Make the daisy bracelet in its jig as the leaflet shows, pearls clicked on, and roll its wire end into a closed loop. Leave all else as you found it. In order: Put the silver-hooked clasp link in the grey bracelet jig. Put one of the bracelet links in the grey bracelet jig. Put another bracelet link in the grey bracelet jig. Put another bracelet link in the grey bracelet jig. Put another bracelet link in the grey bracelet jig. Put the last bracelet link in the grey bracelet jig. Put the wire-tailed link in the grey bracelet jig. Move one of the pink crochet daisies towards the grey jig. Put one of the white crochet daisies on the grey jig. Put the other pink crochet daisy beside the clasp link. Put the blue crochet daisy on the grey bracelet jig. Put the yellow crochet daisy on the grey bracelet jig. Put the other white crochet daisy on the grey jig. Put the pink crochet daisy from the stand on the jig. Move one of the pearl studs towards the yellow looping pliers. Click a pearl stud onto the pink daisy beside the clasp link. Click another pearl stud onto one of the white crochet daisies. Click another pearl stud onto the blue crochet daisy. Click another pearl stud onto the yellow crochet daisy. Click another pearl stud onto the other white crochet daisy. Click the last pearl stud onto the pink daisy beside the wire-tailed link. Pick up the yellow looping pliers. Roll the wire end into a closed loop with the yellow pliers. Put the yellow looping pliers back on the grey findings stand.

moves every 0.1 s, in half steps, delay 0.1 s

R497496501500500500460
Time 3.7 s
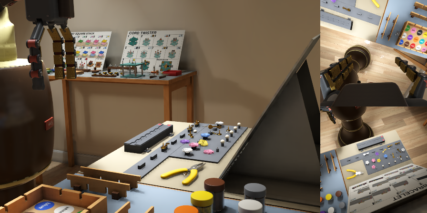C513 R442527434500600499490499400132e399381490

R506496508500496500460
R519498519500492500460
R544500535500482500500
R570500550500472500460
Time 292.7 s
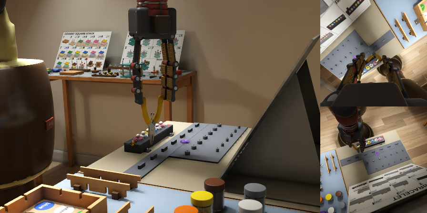C513 R493536451498600500410499457058e426396492

R546496475499570497500
R548496473499570497500
R546496473500568500500
R546498473500568500500
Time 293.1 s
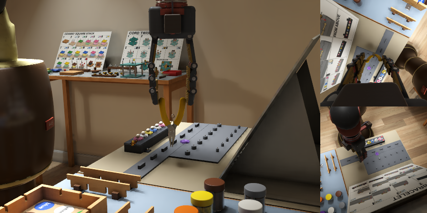C513 R502536446499600500400499500058e432401488

R546506473499570497500
R544516474499568497500
R537516476498558499500
R529514482498546499500
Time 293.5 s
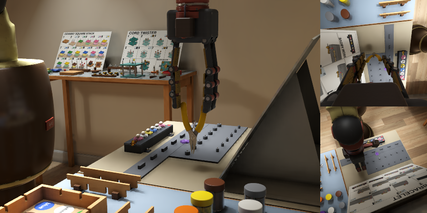C513 R513538439499600501415498552058e439408484

R520506490499530497500
R510500495499518497500
R503504499
R500512500
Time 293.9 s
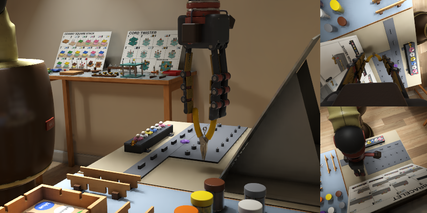C513 R517540436499600501427499568058e442412482

R499514502500500500500
R499506502
hold
hold
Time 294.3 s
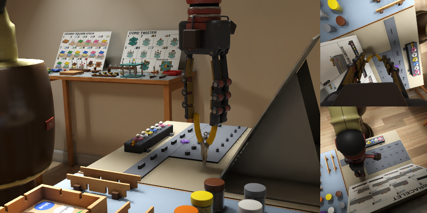C513 R518543436499600501427499568058e443414481

R496498501
R493498496
R488498490
R485498487
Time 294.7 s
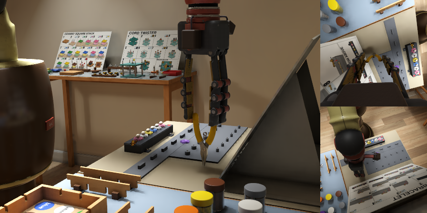C513 R517543435499600501427499568058e443414481

R481500481
R478500476
R475502473
R475504473
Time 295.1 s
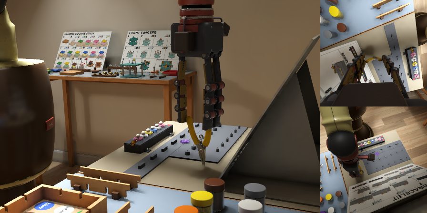C513 R514544431499600501427499568058e441414479

R475510473
R477514474
R478518476
R478520476
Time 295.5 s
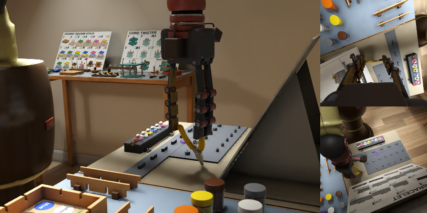C513 R509547425499600501427499568058e440415475

R479522479
R481524481
R482526484
R482528484
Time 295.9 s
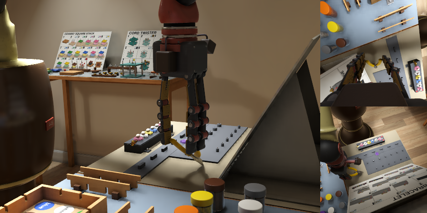C513 R505552420499600501427499568058e439418472

R483528486
R485528489
R488528492
R490530493
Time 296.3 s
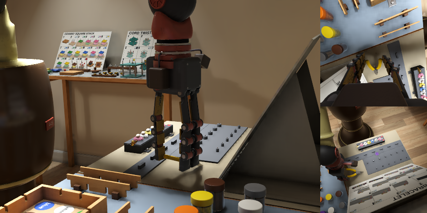C513 R502559417499600501427499568058e439422469

R493530496
R495528496
R499518497
R498510499
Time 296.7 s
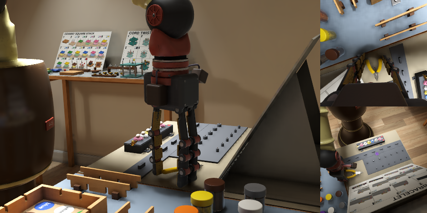C513 R501566416499600501427499568058e440426466

R497502501
R497498503
hold
hold
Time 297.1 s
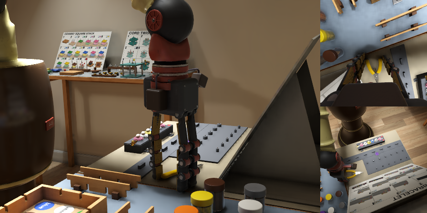C513 R501567415499600501427499568058e440427466

R499496502500500500514
hold
hold
hold
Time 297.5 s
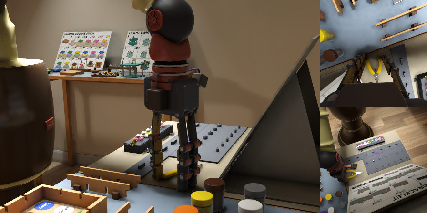C513 R501567415499600501427499568058e441428466

hold
hold
hold
hold
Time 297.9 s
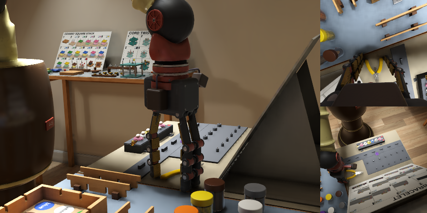C513 R501567415499600501427499568072e441428466

R497494503
R497486503
R497476501
R497458501
R497444503
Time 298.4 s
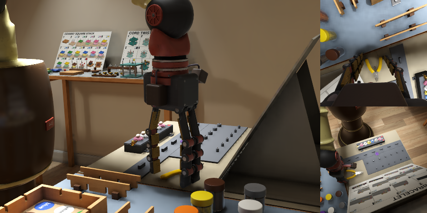C513 R501564415499600501427499568072e440426466

R497426503
R492420506
R484422512
R478432516
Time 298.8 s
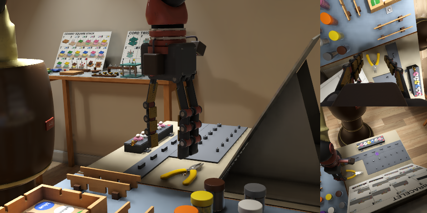C513 R500550416499600500427499568072e436417469

R478452516
R483470514
R491488510
hold
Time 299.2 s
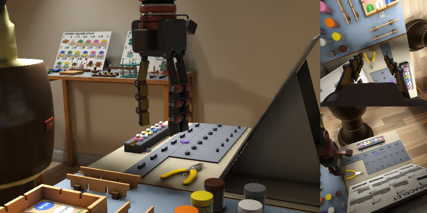C513 R496542419499600501427499568072e432410473

hold
R497496501
hold
hold
hold
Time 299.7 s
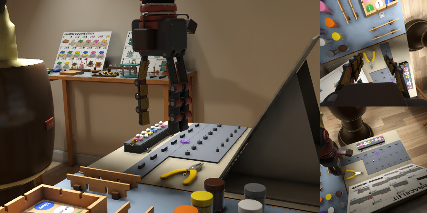C513 R496542419499600501427499568072e432409473

R497494501
hold
hold
hold
hold
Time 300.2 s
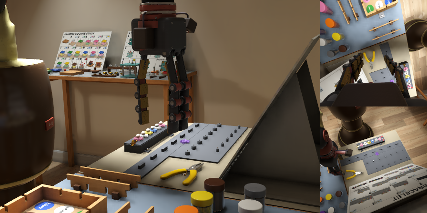C513 R496542419499600501427499568072e432409473

hold
hold
hold
hold
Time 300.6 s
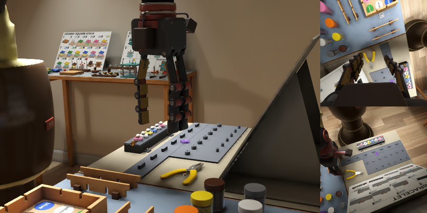C513 R496542419499600501427499568072e432409473

hold
hold
hold
hold
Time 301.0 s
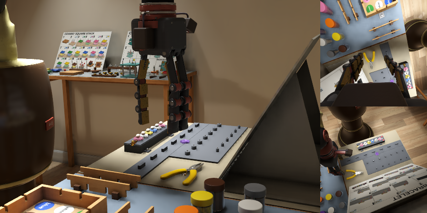C513 R496542419499600501427499568072e432409473

done
